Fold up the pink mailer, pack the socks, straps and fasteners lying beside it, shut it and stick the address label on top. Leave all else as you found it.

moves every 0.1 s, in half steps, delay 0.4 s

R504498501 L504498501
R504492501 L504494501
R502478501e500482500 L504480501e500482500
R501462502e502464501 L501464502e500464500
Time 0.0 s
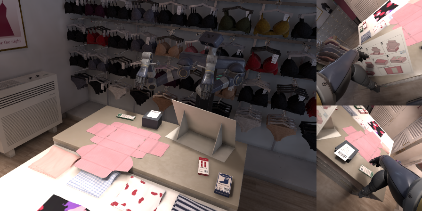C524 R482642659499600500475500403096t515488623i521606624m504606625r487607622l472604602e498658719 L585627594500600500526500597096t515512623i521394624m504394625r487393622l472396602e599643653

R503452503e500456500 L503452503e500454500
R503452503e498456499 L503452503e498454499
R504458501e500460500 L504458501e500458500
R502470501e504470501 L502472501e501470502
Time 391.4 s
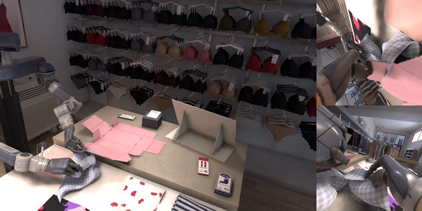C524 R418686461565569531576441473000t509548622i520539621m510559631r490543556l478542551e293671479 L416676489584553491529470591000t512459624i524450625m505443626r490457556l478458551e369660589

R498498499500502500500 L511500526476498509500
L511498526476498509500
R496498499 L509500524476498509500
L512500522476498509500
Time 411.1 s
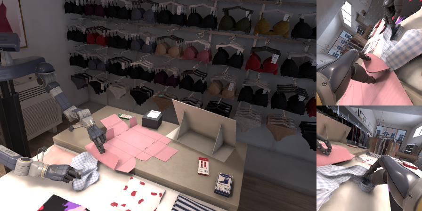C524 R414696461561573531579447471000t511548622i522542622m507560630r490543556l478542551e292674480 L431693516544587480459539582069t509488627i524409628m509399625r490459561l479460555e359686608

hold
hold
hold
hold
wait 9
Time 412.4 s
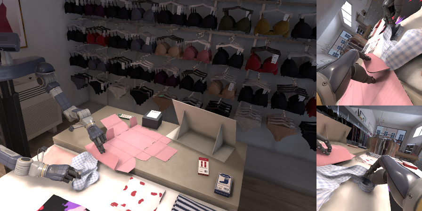C524 R414696461561573531579447471000t511548622i522542622m507560630r490543556l478542551e292674480 L431693516544587480459539582069t509488627i524408628m509399625r490459562l478460556e359686608

hold
hold
hold
hold
hold
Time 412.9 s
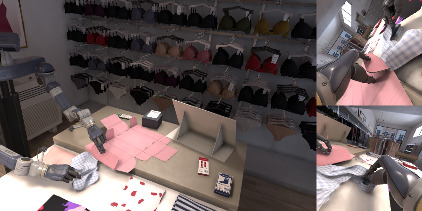C524 R414696461561573531579447471000t511548622i522542622m507560630r490543556l478542551e292674480 L431693516544587480459539582070t509488627i524408628m509399625r490459562l478460556e359686608

hold
hold
hold
hold
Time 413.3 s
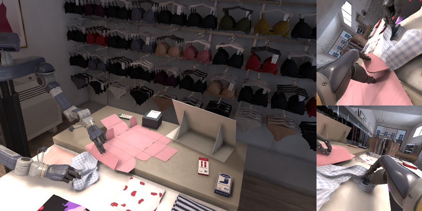C524 R414696461561573531579447471000t511548622i522542622m507560630r490543556l478542551e292674480 L431693516544587480459539582070t509488627i524408628m509399625r490459562l478460556e359686608

hold
hold
hold
hold
hold
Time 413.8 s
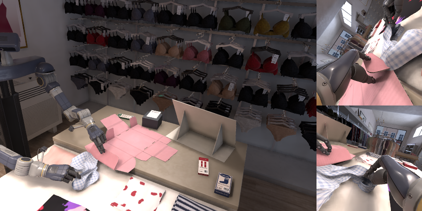C524 R414696461561573531579447471000t511548622i522542622m507560630r490543556l478542551e292674480 L431693516544587480459539582070t509488627i523408628m509399625r490459562l478460556e359686608

hold
hold
hold
hold
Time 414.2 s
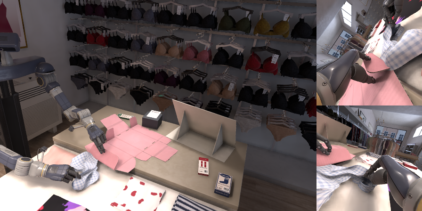C524 R414696461561573531579447471000t511548622i522542622m507560630r490543556l478542551e292674480 L431693516544587480459539582070t509488627i523408628m509399625r490459562l478460556e359686608

hold
hold
hold
hold
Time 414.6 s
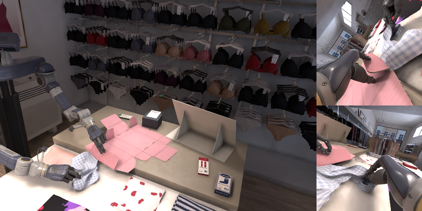C524 R414696461561573531579447471000t511548622i522542622m507560630r490543556l478542551e292674480 L431693516544587480459539582070t509488627i523408628m509399625r490459562l478460556e359686608

hold
hold
hold
hold
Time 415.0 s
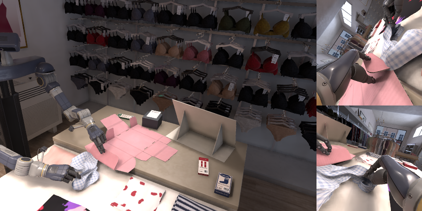C524 R414696461561573531579447471000t511548622i522542622m507560630r490543556l478542551e292674480 L431693516544587480459539582070t509488627i523408628m509399625r490459562l478460556e359686608

hold
hold
hold
hold
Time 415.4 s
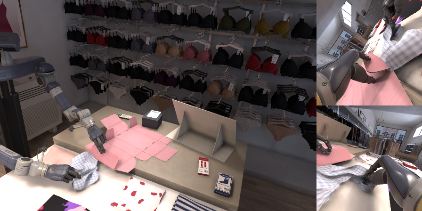C524 R414696461561573531579447471000t511548622i522542622m507560630r490543556l478542551e292674480 L431693516544587480459539582070t509488627i523408628m509399625r490459562l478460556e359686608

hold
hold
hold
hold
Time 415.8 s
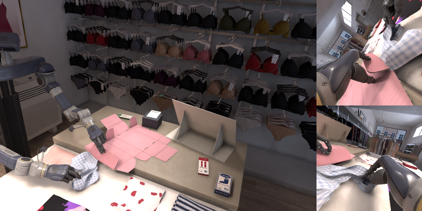C524 R414696461561573531579447471000t511548622i522542622m507560630r490543556l478542551e292674480 L431693516544587480459539582070t509488627i523408628m509399625r490459562l478460556e359686608

hold
hold
hold
hold
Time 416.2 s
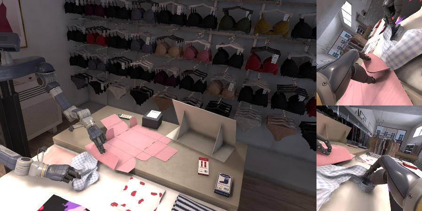C524 R414696461561573531579447471000t511548622i522542622m507560630r490543556l478542551e292674480 L431693516544587480459539582070t509488627i523408628m509399625r490459562l478460556e359686608

hold
hold
hold
hold
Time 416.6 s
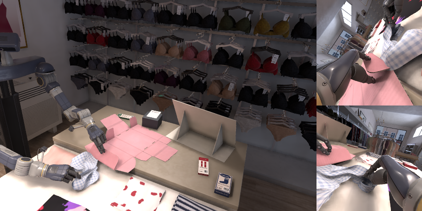C524 R414696461561573531579447471000t511548622i522542622m507560630r490543556l478542551e292674480 L431693516544587480459539582070t509488627i523408628m509399625r490459562l478460556e359686608

hold
hold
hold
hold
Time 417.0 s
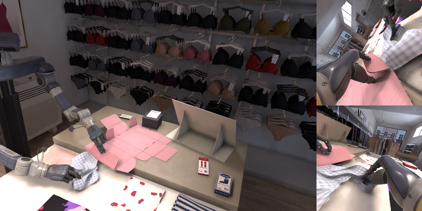C524 R414696461561573531579447471000t511548622i522542622m507560630r490543556l478542551e292674480 L431693516544587480459539582070t509488627i523408628m509399625r490459562l478460556e359686608

hold
hold
hold
hold
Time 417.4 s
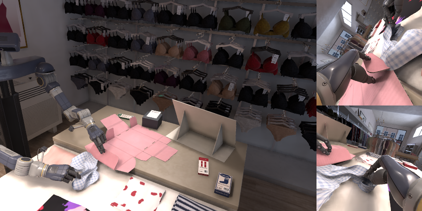C524 R414696461561573531579447471000t511548622i522542622m507560630r490543556l478542551e292674480 L431693516544587480459539582070t509488627i523408628m509399625r490459562l478460556e359686608

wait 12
R499500498
R496500493
R495500490
R495500490
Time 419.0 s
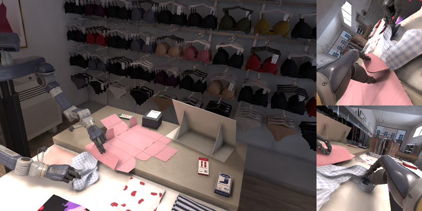C524 R414696461561573531579447471000t511548622i522542622m507560630r490543556l478542551e292674480 L431693516544587480459539582070t509488627i523407628m509399625r490459562l478460556e359686608

R495500488t506511496i499498499m498480490
R493500488t506513495i498496498m498478489
Rt506516493i498495498m497477488
Rt507519491i498494497m499476487
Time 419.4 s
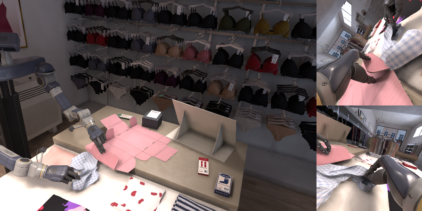C524 R414697460560574531580447471000t511548622i522542622m507560630r490543556l478542551e292674480 L431693516544587480459539582070t509488627i523407628m509398625r490459562l478460556e359686608

R498498493t507522489i498493496m501476486
Rt506523488i497492496m497475486
hold
hold
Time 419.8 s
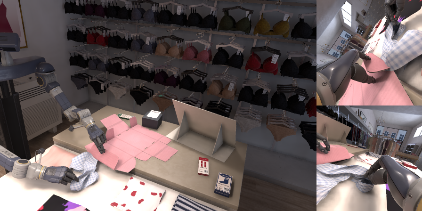C524 R413697459560573531580447471000t511548622i521541622m503558630r490543556l478542551e292674480 L431693516544587480459539582070t509487627i523407628m509398625r490459562l478460556e359686608

hold
hold
hold
R494498492
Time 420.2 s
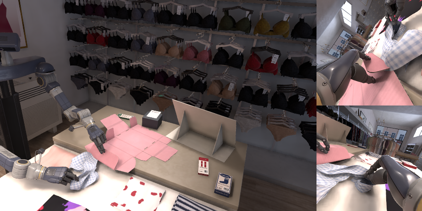C524 R413697458560573531580447471000t512548622i522540622m507558630r490543556l478542551e292674480 L431693516544587480459539582070t509487627i523407628m509398625r490459562l478460556e359686608

R491498489e494492492
R488498486e492492491
R485498481e493498496
R484498478
R484498476
R487496479
hold
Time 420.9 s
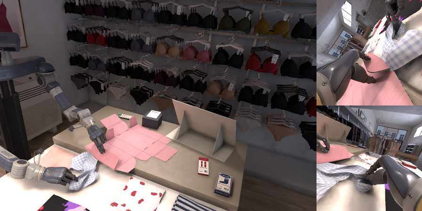C524 R412697458560574531580447472000t513548622i522540622m507558630r490543556l478542551e291673479 L432693516544588480459539582070t510487627i523407628m510398625r490459562l478460556e359686608

hold
hold
hold
hold
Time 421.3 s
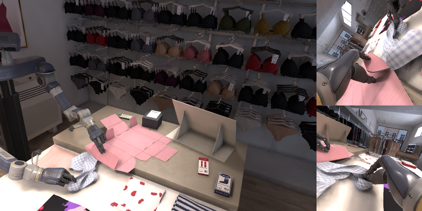C524 R410697457560573532580447472000t513548622i522541622m507559630r490543556l478542551e290673479 L431693516544588480459539582070t510487627i523406628m510398625r490459562l478460556e359686608

hold
hold
hold
hold
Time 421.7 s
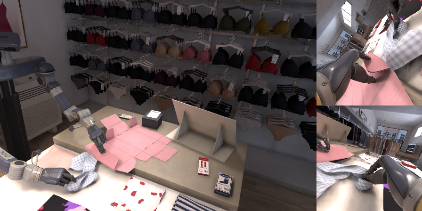C524 R410697457560574532580447472000t513548622i522541622m507559630r490543556l478542551e290673479 L431693516544588480459539582070t510487627i523406628m510398625r490459562l478460556e359686608

R497496495
R504496507
R506496514
R510494522
R513496527
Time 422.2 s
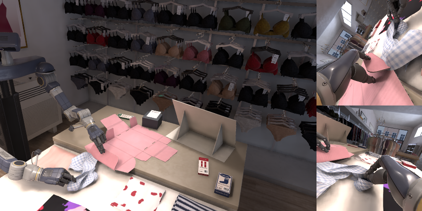C524 R410697457560574532580447472000t513548622i522541622m507559630r490543556l478542551e290673479 L431693516544588480459539582070t510487627i523406628m510398625r490459562l478460556e359686608

R514498529t506522489i497494497m498475486
R508498521t505511494i499501500m499484490r500499502l500499501
R503498509t503489501i502516503m500503496r500497506l501498505
Rt503478503i504528504m500511496r500498508l501497506
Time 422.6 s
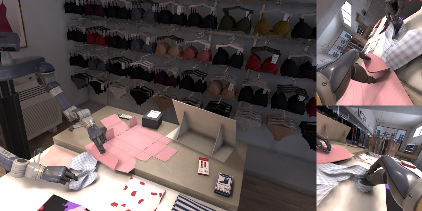C524 R412696459560574531580447471000t512548622i522540622m507558630r490543556l478542551e289674479 L431693516544587480459539582071t510488627i523406628m510398625r490459562l478460556e359686608

Rt504475504i503526503m499514496r500499507l501499506
Rt503475503i501518501l500500504
Rt500489500i499512499
Rt499496499i499509499m500502499r500499501
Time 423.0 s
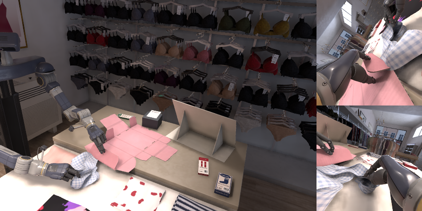C524 R413696463561574530579447471000t512548621i522543623m507560629r490542558l478540552e290675479 L432693516544587480459540582071t510488627i523406628m509398625r490459562l478460556e359686608

Rt500501500i499508500l500500501
Rt500501500m500499500
Rm500498500
Rm500497500
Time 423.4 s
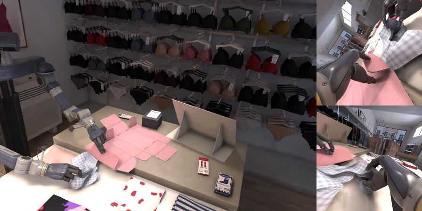C524 R413696463561574531579447471034t516522625i524568625m506574625r490541565l479539559e290675479 L432693516544587480459540582071t510488627i523406628m509398625r490459562l478460556e359686608

R499496502t500499500 L505520510501498504500
R494480498 L506518506497502503500
R487462496t500496500i500504501m500500499e484480476 L508516500494508500500
R484446497501502502500i500505501m500501500e476470468 L504514499490516497500
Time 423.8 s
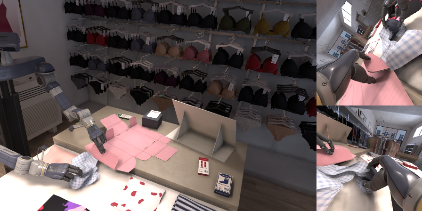C524 R413696463560574531579447471039t515521624i523575625m506576625r490540566l479539560e290675479 L432693516544587480459540582071t510488627i523406628m509398625r490459562l478460556e359686608

R483438501505506506500t500495500i500507500m500504500e473460465 L501514502490522499500
R480438517508510509500t500495500i500509500m500505500e466438454 L501514502492522500500
R479440533511514512500m500505500 L502514501494520500500
R479452548515516513500t500494500i500503500m500505500 L498514499496518501500i501499499m498504500
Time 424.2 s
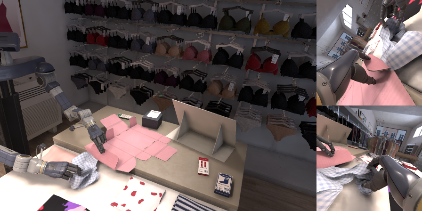C524 R412692463560574531579447471041t515520624i523575625m506575625r490540566l479539560e288673477 L432692515544586476462542583075t509492627i523406628m509398625r490459562l478460556e359686609

R484468560515514513500e486446477 L499514498498518501500t504502500i500499499m499504500
R487480569515512513500i500499500e498500499 L499514498499518502500t504500500i500499499m499504500
R494490575515514513500t500497500i500501500m500503500e513530512 L499514498501518502500t504498500i500498498m500504500
R504506585513516512500t500497500 L497514495502516501500t503496500m500505500l501500499
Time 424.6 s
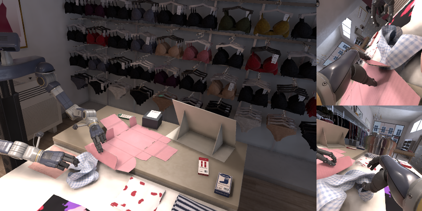C524 R408679466558576530580453463054t515514624i524585626m506581625r490540566l479539560e281659467 L431691514541584465477547585080t511497626i523406628m507399626r490459562l478460556e361685612

R509516593511514512500t500496500i500503500m500503500 L495512494502514501500t503494501i500499499r500499499
R508516592509512511500m500502500 Lt503491501i500502500m500506500
R502514582508510509500i500502500m500502500 Lt504490501i500504500m500507500r500499498l500500499
R499510565506508506500t500499500e530512518 Lt504491500i500504500r500499498l500500498
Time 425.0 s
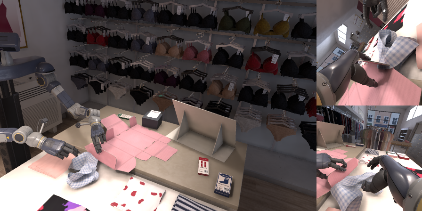C524 R404674481554578533580466450060t515510624i523585625m506584625r490540566l479539560e279656466 L430691513535585461487545588080t512499626i523408628m506401626r490459562l478460556e365682613

R499506544505506506500m500501500 Lt503494500m499506500r500499497
R500500521 Lt503500499i500500499l500499498
R498500506502500501500 Lt502505499m500503500r500499497l500499498
Lt502506499m500503500
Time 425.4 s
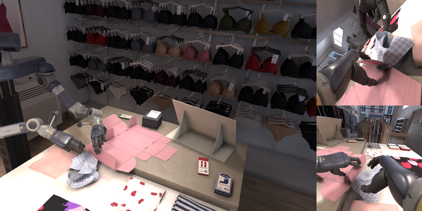C524 R405678500551579533577476440067t515506624i524588625m506588625r490540566l479539560e287663471 L430692512533586461493543590071t512493626i523410627m507404625r490458561l479460555e366681612

R498498501500500500500 Lt502505499i501501499m500505500r500501500l501500500
R499498502 Li501502500r500501502l501501502
Lr500501503
R501506502499502502500t500502500m500499500 L499504502t502505500r500501504l500501503
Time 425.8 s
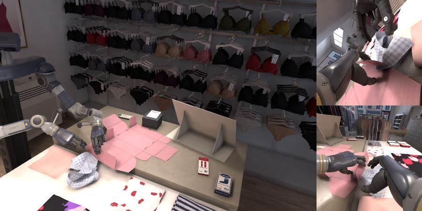C524 R405678505550580534575479438068t515505624i524588625m506588625r490540566l479539560e290663472 L430692512533586460493544589065t513488625i523411626m506406625r490457558l478459553e366681612

R505524504503508505500t501507500i500497500m500497500l500500499 L499508502l500501503
R508540507503512509500t500505500i500495500m500495500l501500500 L499512502r500501503
R510544509502512509500t500503500 Li500499500r500500502l501500502
R509542511502510507500t500504500i500499500e518510516 Lt502505500r500500502
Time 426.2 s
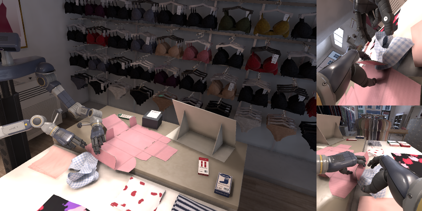C524 R405678505550580534575479438068t515505624i524588625m506588625r490540566l479539560e290663472 L430692512533586460493544589065t513490624i524413626m507407625r490458559l479460554e366681612

R508538509501506504500t500501500i500499500m500499500 Lm500503500r500500502
R506532506t500503500i500498500m500498500 Ll500500501
R503528505t500499500
R503528505t500503500
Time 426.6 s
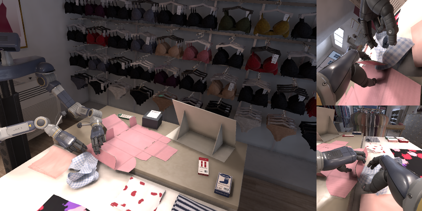C524 R406685506548582532572484432059t515511624i524584625m506584625r490540566l479539559e293666476 L430692512533586460493545589065t513490624i524413626m507407625r490459563l479461557e366681612

R504528507t500499500
R505524506 Lt502505500l500500501
hold
hold
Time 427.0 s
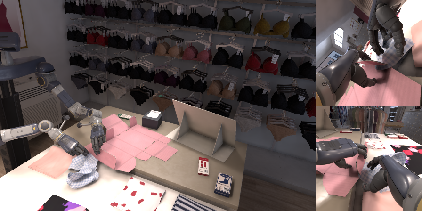C524 R408693507547583531570486430054t515513624i523582625m506582625r490540566l479539560e295669478 L430692512533586460493544589066t513490624i524412626m507407625r490459564l479460558e366681612

Lr500500501
Rt500505500i500495500m500496501
R501504504
R501504504501500502500t500505500i500495500m500496501
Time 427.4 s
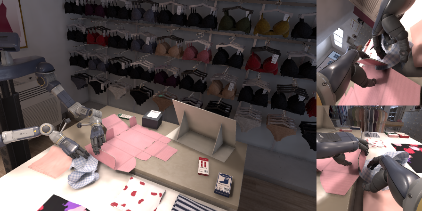C524 R408697508548583530570485430054t515512624i523582625m506582625r490540566l479539560e294671479 L430692512533586460493544589068t512491624i524412626m508404625r490459565l479461559e366681612

Rt500504500i500495500m500495500 L503512505
Rt500504500i500495500
Ri500494500m500495500
Rt500503500
